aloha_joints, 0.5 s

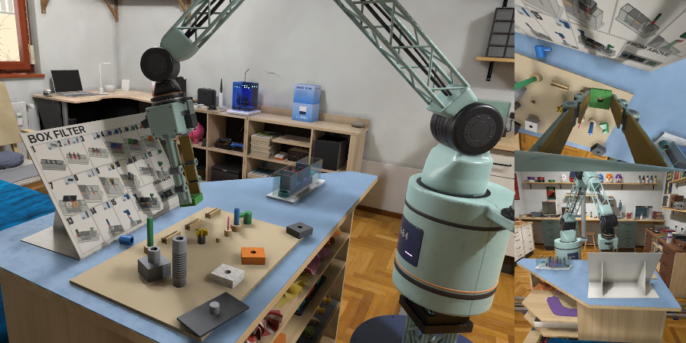R joints 4 44 94 7 56 14, 785 -21 89, -23 12 -97, -39 -92 -2, 52. Torso joints 31. Base. Camera 751 1014 465, -14 -95 -29, -99 13 6
[0.074, 0.770, 1.636, 0.127, 0.977, 0.243, 0.30, 0.031, 0.000, 0.000, 0.000]

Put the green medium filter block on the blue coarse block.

[0.121, 0.626, 1.899, -0.024, 0.806, -0.083, 0.23, 0.031, 0.000, 0.000, 0.000]
